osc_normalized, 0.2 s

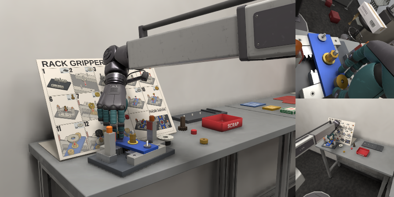R 751 32 64, 0 0 -100, -70 71 0, 28, tips 15 26 122, 24 69 123, 6 68 123, -9 32 78, -18 32 70. Camera 165 490 280, 71 -69 -16, -70 -72 -1

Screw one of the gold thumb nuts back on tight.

[-0.001, -0.003, -0.002, -0.001, 0.000, -0.056, 0.55, 0.000, 0.007, 0.000, 0.000, -0.011, 0.000, 0.000, -0.015, 0.000, 0.000, 0.000, 0.000, 0.000, 0.000, 0.000]
